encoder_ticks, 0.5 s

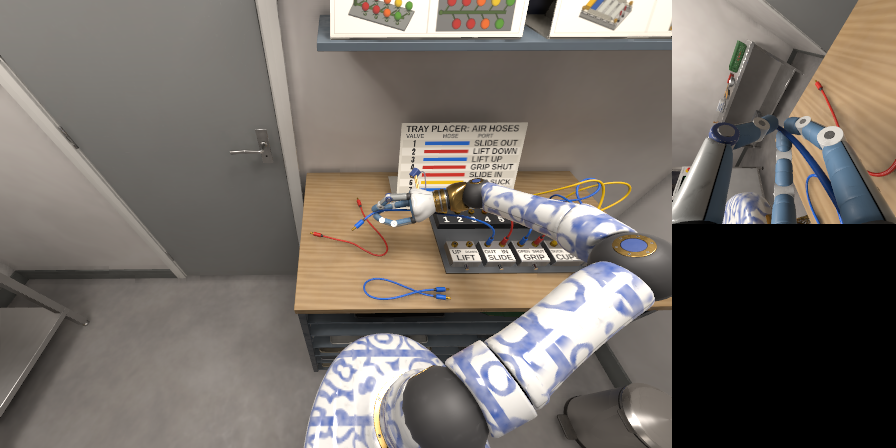R joints 66 65 64 98 14 59 71, 525 33 179, 8 93 -36, -3 -36 -93, 6, tips 0 -16 147, 8 4 147, -7 4 147. Torso joints 596. Base. Head 0 50. Camera 17 151 736, 64 0 -77, 0 -100 0
2799,2788,2778,3163,2208,2716,2853,6,0,-16,147,8,4,147,-7,4,147,596,0,0,2048,2048,2617

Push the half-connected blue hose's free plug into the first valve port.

2791,2781,2783,3177,2217,2699,2857,5,0,-16,147,7,4,147,-7,4,147,596,0,0,2048,2048,2617
